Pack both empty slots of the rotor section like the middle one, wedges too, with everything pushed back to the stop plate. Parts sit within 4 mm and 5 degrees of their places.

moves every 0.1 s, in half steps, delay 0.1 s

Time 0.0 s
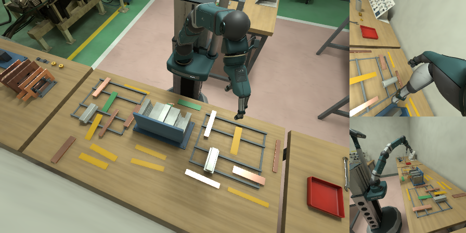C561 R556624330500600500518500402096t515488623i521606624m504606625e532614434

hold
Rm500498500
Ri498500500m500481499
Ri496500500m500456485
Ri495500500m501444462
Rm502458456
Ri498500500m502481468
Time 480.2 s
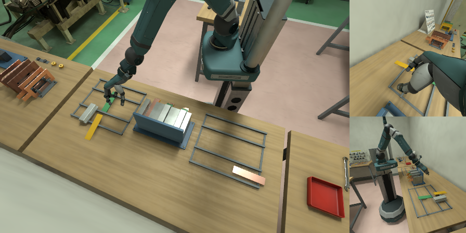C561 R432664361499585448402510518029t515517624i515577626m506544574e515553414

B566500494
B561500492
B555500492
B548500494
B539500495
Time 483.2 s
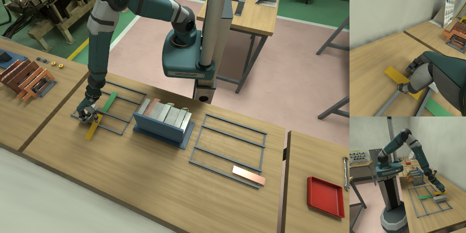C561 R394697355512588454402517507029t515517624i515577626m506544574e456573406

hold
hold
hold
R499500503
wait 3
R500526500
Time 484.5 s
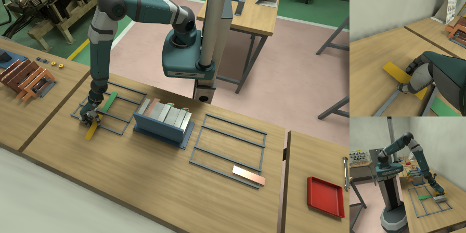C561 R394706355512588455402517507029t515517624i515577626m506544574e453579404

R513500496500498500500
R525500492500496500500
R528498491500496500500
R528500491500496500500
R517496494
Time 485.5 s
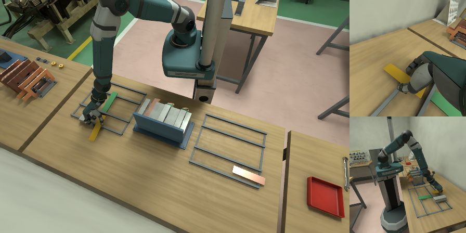C561 R400701353513588455402517504029t515517624i515577626m506544574e456575403

R500486500
R500494500
R500498500
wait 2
Rt500499500i500502500
Rt499493501i499509501
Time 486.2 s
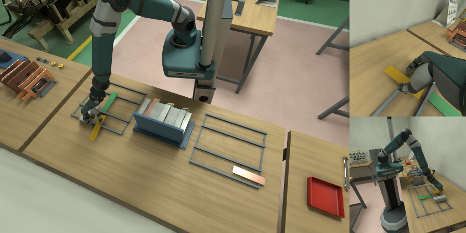C561 R399698353513588455402517504029t515517624i515577626m506544574e458573404

Rt500483501i500519500
Rt500476499i500524498
Rt501479498i501519497
Rt500486498i500511498
hold
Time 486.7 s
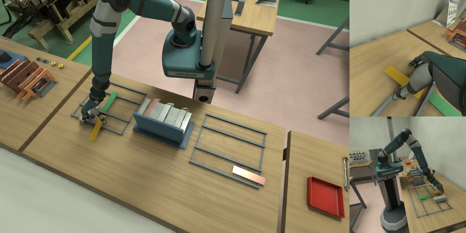C561 R399699353513588455402517504067t515492624i515603624m506544574e458573404

hold
hold
R485488505499504503500t500515501i500489501
R465476509495508504500t500516500i500487501
R442474517490514508500t500514498i500488500
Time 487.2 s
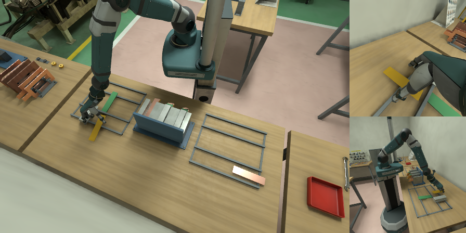C561 R397697353512588454401516505060t515496624i515598626m506544574e458572404

R429480521489516510500t500509493i500489490
R430488523489516510500t500511485i500488483
R444492521490512508500t501510485i501490484
R469496514t500504491i500498492
R487498506499502503500t500501498i500501501
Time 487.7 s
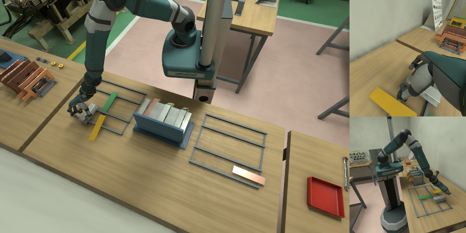C561 R382693358500584446402510516031t516515609i516578609m506544574e454574408

Rt500503499i500498501m500500499
Rt500501499i500500499m500500501
Rt500502499i500498498m500500499
Rt500503500i500497499m500500497 B499500500
Rt500504500i501495499 B492500502
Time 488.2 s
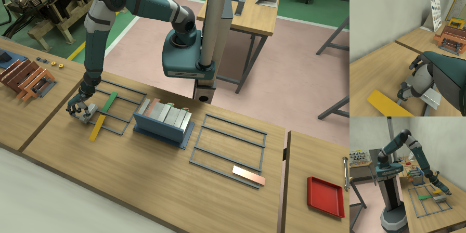C561 R381693358499584446402510516029t516516608i516578609m506544574e453575409

Rm500500497 B478500505
Rt500498499i500502499m500500503 B462500508
B449500511
B442499513
B440499514
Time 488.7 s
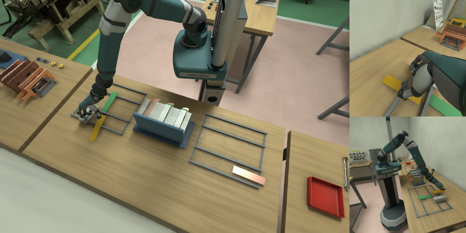C561 R400693353501584446401510514028t516517607i516577608m506544574e467575406

B444499511
B451500509
B464500507
B480500504
hold
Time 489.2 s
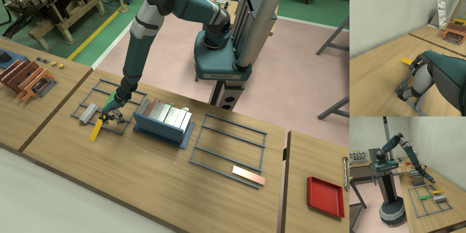C561 R428693345502584446401509510029t516517607i516577608m506544574e495575401

hold
hold
hold
hold
hold
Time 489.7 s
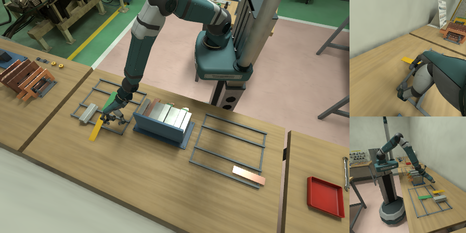C561 R428693345502584446401510510029t516517607i516577608m506544574e497575400

hold
hold
R496500501
R477506508497506503500
R453512516492510507500
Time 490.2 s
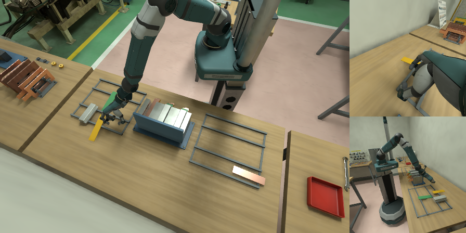C561 R427693345502584446401510511029t516517607i516577608m506544574e497575400

R428520526487516511500
R412522533485518511500
R411522538485520511500
R418520540487518511500
R440514530489512510500
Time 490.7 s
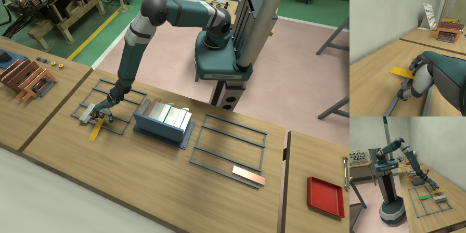C561 R408698352487577437403503524029t516517607i516577608m506544574e489585403

R463508521494508506500
R481504513497504503500
R490502508499502503500
hold
hold
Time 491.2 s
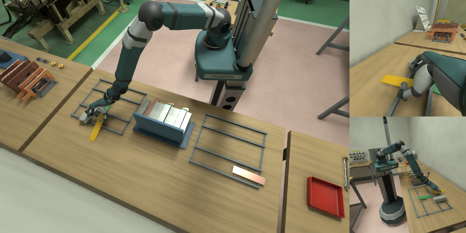C561 R400700356480573435404500529029t516517607i516577608m506544574e485591406

hold
R499524503498502501500
R499546503
R499552503
R498536501
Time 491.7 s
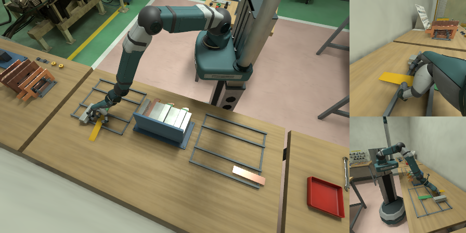C561 R400706356480573434405500530029t516517607i516577608m506544574e484595405

R500518500
hold
hold
hold
R501500502t501505500i501495500
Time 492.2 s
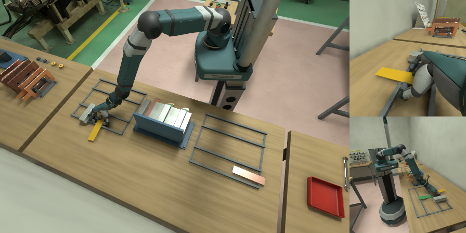C561 R400709356480573434405500530029t516517607i516577608m506544574e483600405

hold
Ri501495500
Rt500503500i500495500
Ri500495500
Ri500495500
